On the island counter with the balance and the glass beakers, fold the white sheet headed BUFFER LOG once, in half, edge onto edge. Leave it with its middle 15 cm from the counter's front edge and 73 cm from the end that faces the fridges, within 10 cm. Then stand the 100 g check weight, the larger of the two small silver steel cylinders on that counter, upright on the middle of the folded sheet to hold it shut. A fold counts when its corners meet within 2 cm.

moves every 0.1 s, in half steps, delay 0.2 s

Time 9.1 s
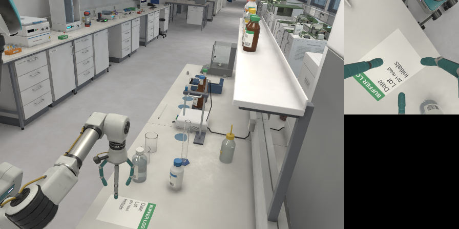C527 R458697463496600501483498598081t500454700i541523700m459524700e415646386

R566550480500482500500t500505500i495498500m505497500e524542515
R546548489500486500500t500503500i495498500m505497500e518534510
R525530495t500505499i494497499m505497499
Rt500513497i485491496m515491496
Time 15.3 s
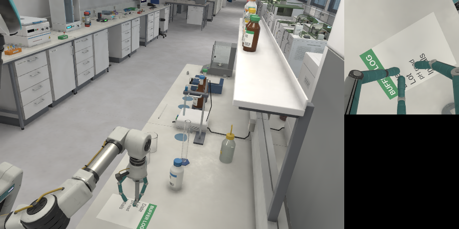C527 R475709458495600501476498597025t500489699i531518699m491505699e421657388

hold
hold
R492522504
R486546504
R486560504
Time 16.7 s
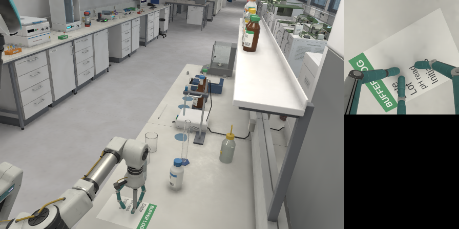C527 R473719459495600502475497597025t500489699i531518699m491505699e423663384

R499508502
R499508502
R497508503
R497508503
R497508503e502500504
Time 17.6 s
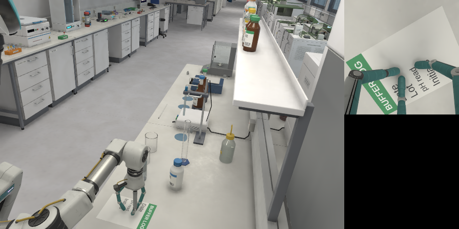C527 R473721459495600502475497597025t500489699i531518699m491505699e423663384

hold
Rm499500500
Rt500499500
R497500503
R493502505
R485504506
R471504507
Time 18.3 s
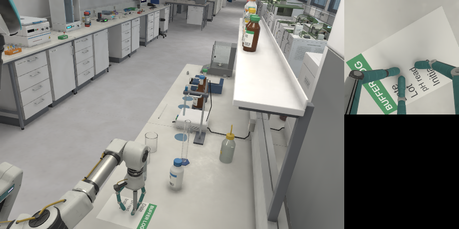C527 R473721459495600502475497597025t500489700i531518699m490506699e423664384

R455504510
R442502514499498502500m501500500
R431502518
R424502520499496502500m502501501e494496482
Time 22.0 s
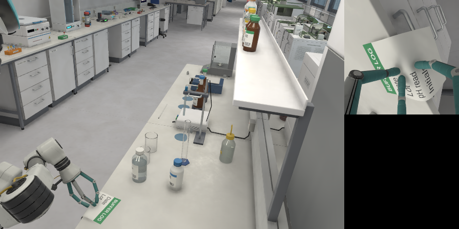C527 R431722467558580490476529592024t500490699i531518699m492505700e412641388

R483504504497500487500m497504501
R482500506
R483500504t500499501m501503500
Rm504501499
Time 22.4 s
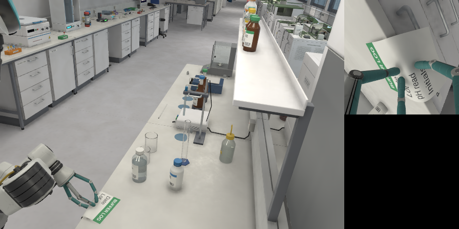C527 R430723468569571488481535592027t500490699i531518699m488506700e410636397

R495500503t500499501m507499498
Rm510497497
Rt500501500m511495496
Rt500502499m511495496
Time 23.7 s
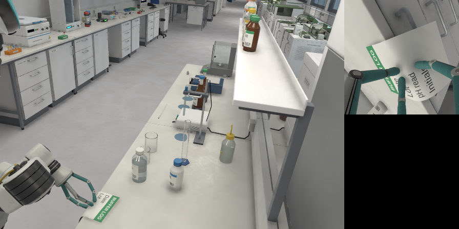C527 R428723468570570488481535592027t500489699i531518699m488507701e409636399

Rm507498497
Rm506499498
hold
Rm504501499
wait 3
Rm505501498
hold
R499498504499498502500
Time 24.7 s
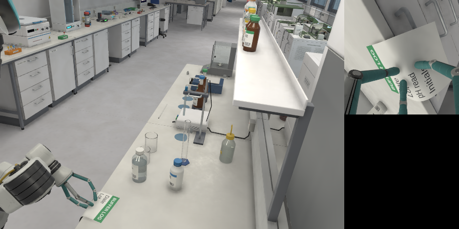C527 R428723468570570488481535592031t500489699i531518699m486513699e409636399

R499498507499494502500
R501498508500492500500
R501500508500492500500m504501498
R501500508500492500500
R501500508500492500500
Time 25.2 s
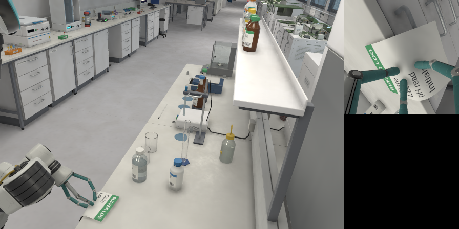C527 R429723469570571490478535591030t500489699i531518699m488512698e409636398

R501498508500490500500m503501499
R501498508500490500500m503501499
R501500508500492500500
R501500508498492499500m503501498
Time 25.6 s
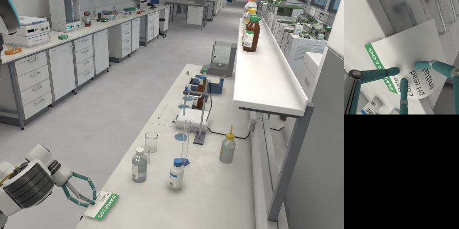C527 R429723470570571493474535590029t500489699i531518699m490511696e410637397

hold
Rm503501498
Rm503501499
hold
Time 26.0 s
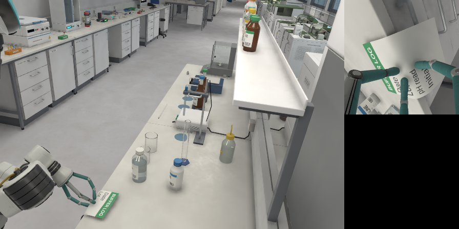C527 R429723471571570496470535589027t500489699i531518699m492511694e410637396

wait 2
R503500503500504500500
R509500502500508500500
R514500502500510500500
R516500500500512503500
R516496500501508514500
R512494502502506525500
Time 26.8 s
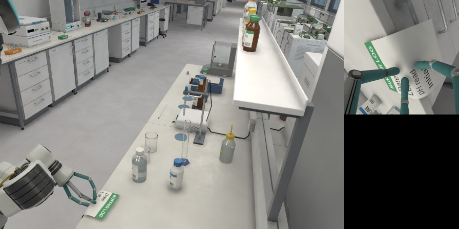C527 R431723471571570494473535590027t500489699i531518699m494511693e410637397

R510492500505504535500
R509492502505502538500
R507492501505502541500
R509492502505502541500t500501501
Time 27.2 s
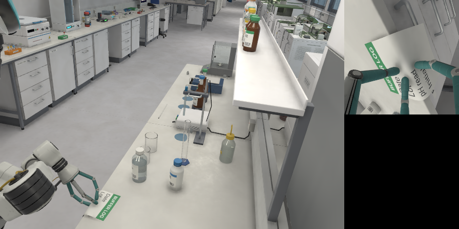C527 R432723471562578492473531591026t500489699i531518699m495511693e412639392

R509492502505502541500
R509494502506502539500
R509496502506502539500t500502500
R510496501506502539500
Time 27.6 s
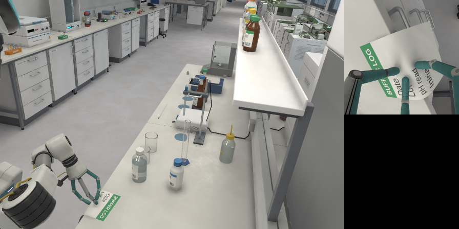C527 R433722471542591494468521592027t500489700i531518699m495512693e414644385

R509498502506502539500t500503499e517536480
R510498500506500539500
R516498500505500541500t500502499
R520500498506500539500t500500499
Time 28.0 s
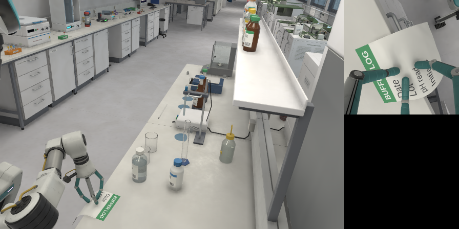C527 R433722471520598497465510593026t500490700i531518699m495512693e417650382

R518500500504500527500t500497500
hold
Rt500497501
hold
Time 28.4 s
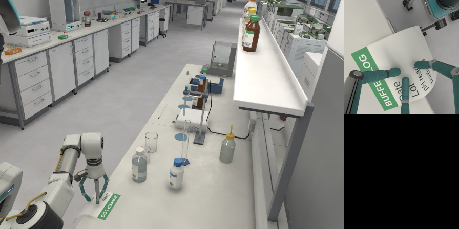C527 R434722470499600500464499593025t500491698i531518699m495512693e420657380

R499498502t500499501
hold
R506498499500500500500
R521500497500500503500
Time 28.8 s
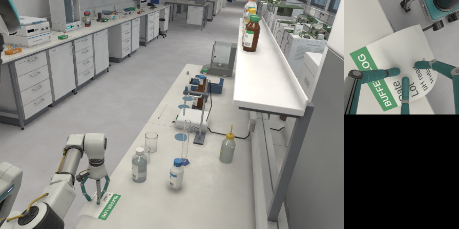C527 R435722470497600501464498593026t500490698i531518699m495512693e420657380

R538500492501500506500
R552500491
R549500491
Rt500498501
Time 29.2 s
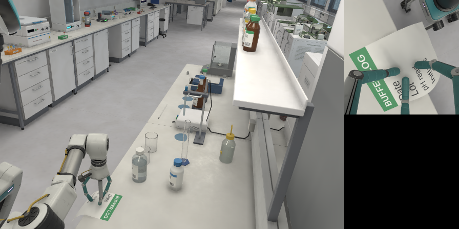C527 R437721470496600501464498593026t500490699i531518699m495512693e420658380

R514500499
Rt500496502
Rt500495502
Rt500495502
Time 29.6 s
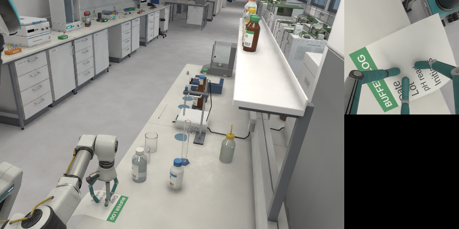C527 R444721468494600501464497593026t500490699i531518699m495512693e421660381

R499502502t500495502
hold
R499496502t500495501
R499492502500502500500
R490488499503510500500t500496500
R481486497507518498500t500501499
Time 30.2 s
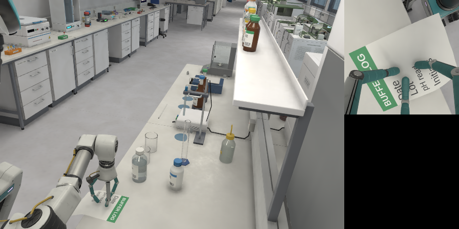C527 R444721468495600501464497593027t500488700i531518699m495512693e421660381

R481488497507518498500t500504499
R488492498
hold
Rt500501500
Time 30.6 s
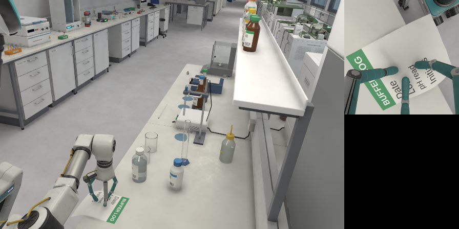C527 R443720468495600503470496595029t500486700i531518699m495512693e420659378

R497498503
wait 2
Rm497495505
Rm498493504
Rm497495504
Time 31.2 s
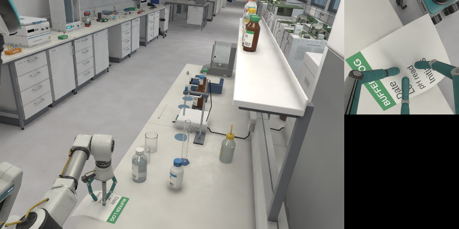C527 R442719468496600505473494596027t500489700i531518699m495511693e420659377

Rm498498502
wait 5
R500504500500502500500e498498496
R500508497e499502494
R500510497
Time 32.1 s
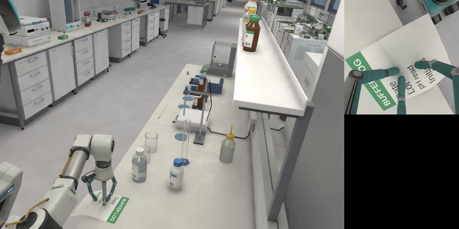C527 R442719468496600505473494596026t500489700i531518699m490505699e420659377

R498510499500502500500
hold
R499504502
R497502503
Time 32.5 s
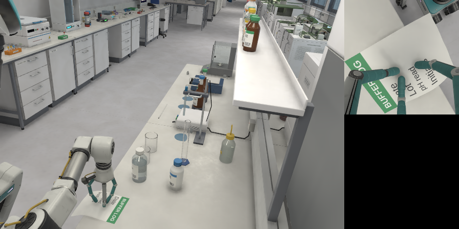C527 R442721467496600505474494596026t500489700i531518699m490505699e420659376

R495502503500498500500
R489502504500494500500
R482502506500492500500
R479502506500492500500
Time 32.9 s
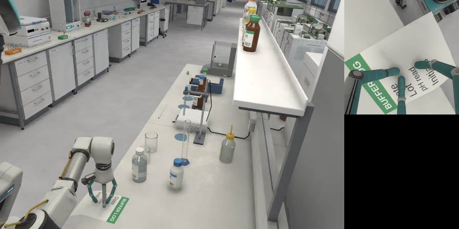C527 R442721467496600505475494597025t500489699i531518699m490505699e420659376

R479500506500494500500
R485500506
hold
hold
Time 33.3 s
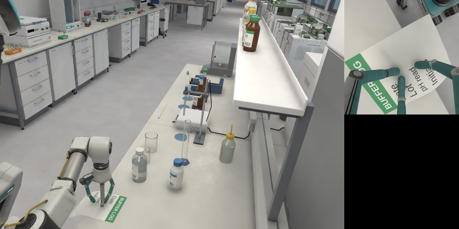C527 R439721467496600505471494595025t500490699i531518699m490505699e420659376

hold
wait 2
R479502506498498499500
R464502509497498495500
R454502511496500483500
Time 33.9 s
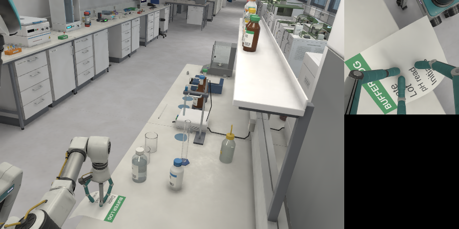C527 R438721468496600505470494595025t500490699i531518699m490505699e420659376

R460502511495500472500
R470502508492502462500e481454505
R478504508490502455500
R482504506490502453500t500498501
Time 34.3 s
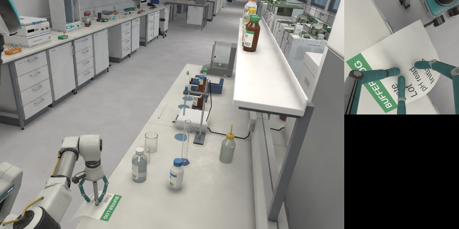C527 R433721469503600503469498595025t500490699i531518699m490505699e419656377

R484506507490500453500
R486508504490502453500t500498501
R488508505490502453500
R488508505490502453500t500497501
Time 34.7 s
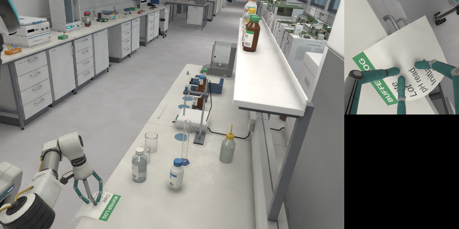C527 R432722469529596497472512595025t500490699i531518699m490505699e415647380

R489510504490500453500
R489510504490500453500
R489510504490500455500e478464570
R491506505493502468500t500501500
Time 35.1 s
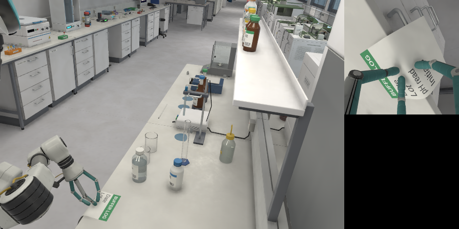C527 R432722469553584491477524594026t500488700i531518699m490505699e412640389

R491504505t500502499
Rt500504499
R496500502t500505499
Rt500505499
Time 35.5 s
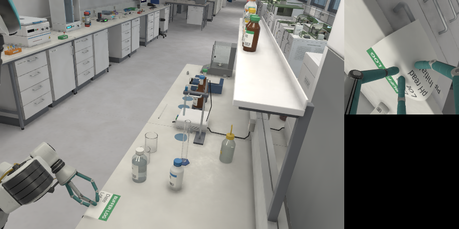C527 R431723469569571487484533593026t500488700i531518699m490505699e408635399

hold
Rt500503499
Rt500501499
Rt500500499
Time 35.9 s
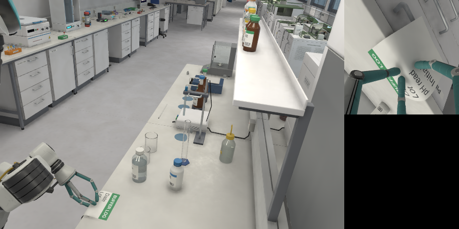C527 R431723469570571487484533593025t500490699i531518699m490505699e408635400

Rt500498500
Rt500497501
Rt500496502
Rt500497502
Rt500498502
Rt500501501
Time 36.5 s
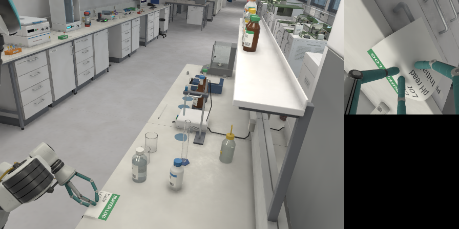C527 R431723469569571487484533593027t500487700i531518699m490505699e408635400

R495500503498500499500t500503500
R493500502497500500500t500505498
Rt500506496
R495500503t500506495
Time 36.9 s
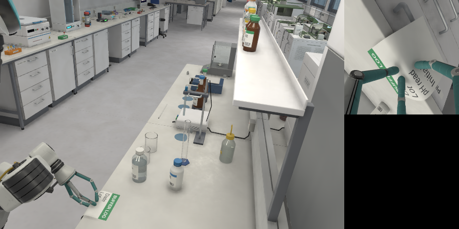C527 R431723469570571487484533593027t500488701i531518699m490505699e408635400

hold
Rt500499500
Rt500496503m501501501
Rt500496503
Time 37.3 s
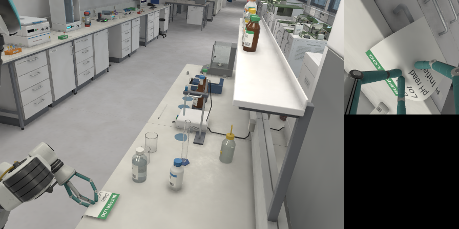C527 R430723469569571486484534593022t500494696i531518699m490505699e408634401

Rt500497502m501502501
hold
Rm502503500
Ri498499500
Ri488493502m501501499
Rm500502499
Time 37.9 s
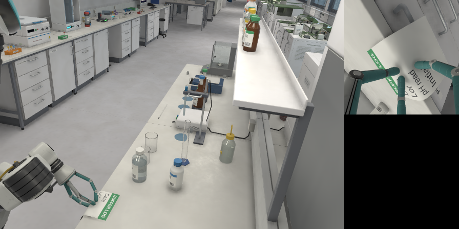C527 R430723469569571486484534593026t500489699i531518699m491505700e408634401

Ri487492501
Ri484491499
Rt500501500m501501500
Ri483490496m502501501
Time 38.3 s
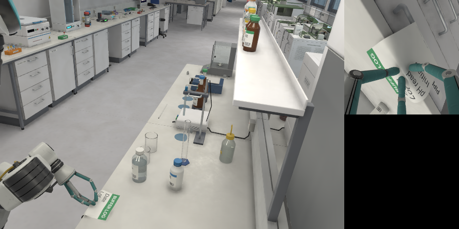C527 R430723469569571486484534593018t500489700i520511702m490506699e408634401

Rt500502500i478488493m502500501
Rt500503499i477487491m503499501
Rt500504499i477487491m504499501
Ri477487491m505500500
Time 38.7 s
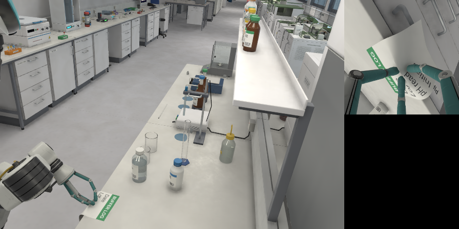C527 R429723470569571487484534593015t500488700i516509702m490506700e408634401

Ri478487491m506500498
hold
hold
Rt500498500i491494499m500502499
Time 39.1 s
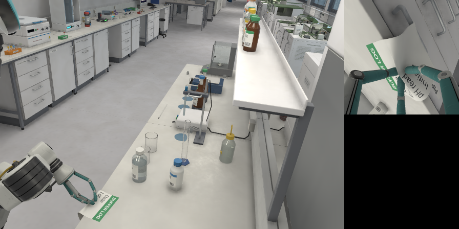C527 R429723470569571487483533593010t500490699i512507700m490504701e408634401

Rt500497500i486491498m499503499
R506500499t500496501m499505499
R502498501t500499500i485490497m499503499
R499498502497500497500t500501500i483488495m500500501
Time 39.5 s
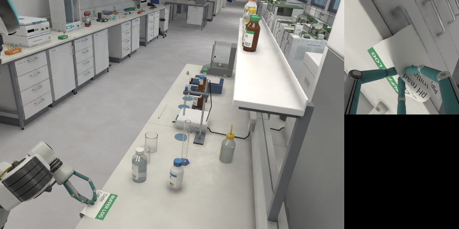C527 R429723470569571487483533593011t500488699i511507701m490506699e408634401

R496496502t500502500i481487493m501498501
R495492503i479486490m502497501
R495490503m504496501
R496490502498502499500i490494494m502499500
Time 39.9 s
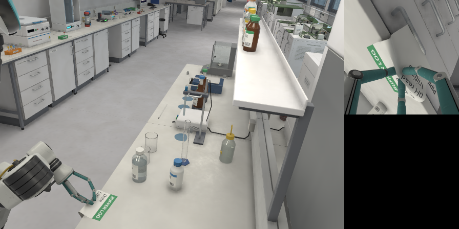C527 R427723470569571486483534592009t500488700i506503701m489506700e408634402

Ri499500499m502501499
Ri502502500
hold
Ri502501500
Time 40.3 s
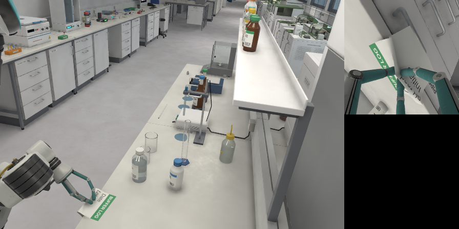C527 R427722470569571485484535592006t500488700i503502699m489504700e407633403

hold
hold
Rt500503500m502499500
Ri500500501
